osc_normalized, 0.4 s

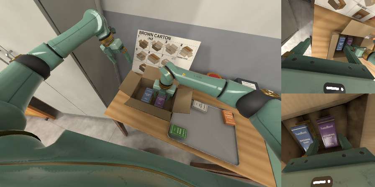R 468 -26 73, 0 0 -100, -14 -99 0, 65. L 562 239 216, 9 -36 -93, -18 -92 34, 110. Base. Camera 135 18 583, 54 14 -83, 25 -97 0

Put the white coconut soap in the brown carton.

[0.013, -0.082, 0.519, -0.007, 0.007, -0.109, -0.28, 0.000, 0.000, 0.000, 0.000, 0.000, 0.000, -1.00, 0.000, 0.000, 0.000]
